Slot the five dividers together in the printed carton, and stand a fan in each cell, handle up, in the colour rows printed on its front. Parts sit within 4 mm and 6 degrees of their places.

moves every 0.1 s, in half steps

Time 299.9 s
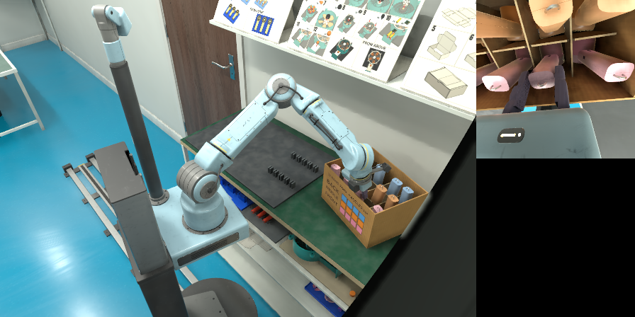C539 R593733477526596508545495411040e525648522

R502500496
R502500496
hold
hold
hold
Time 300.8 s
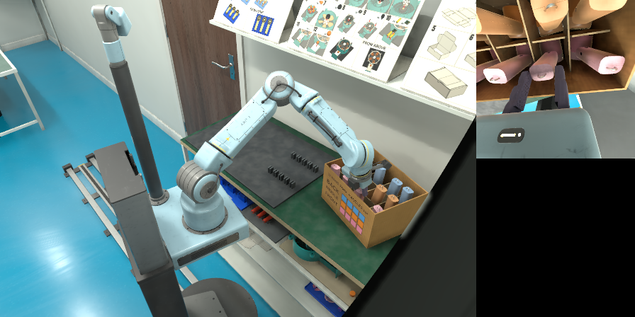C539 R593729476526596508545495411040e523645521

R498452499
R498464499
R500480500
hold
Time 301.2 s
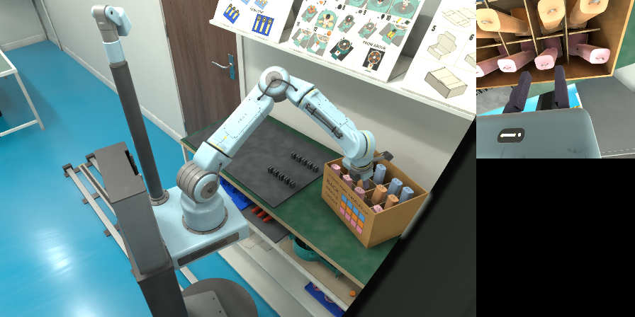C539 R592720476526596508545495411040e520641521

hold
hold
R510490474499504506460
R521482448499506513500
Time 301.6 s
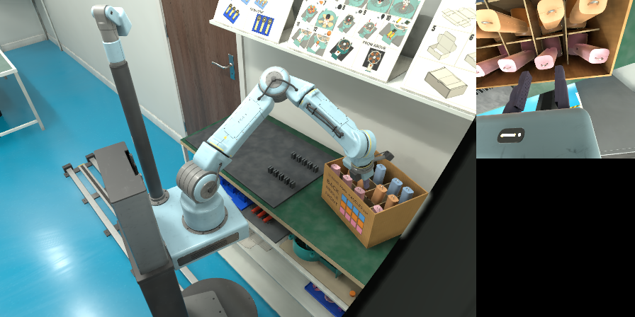C539 R592719476526596508545496411040e522642520

R529494430501508512500
R531512431502510510500
R526520444501508507500
R515522461500504504500
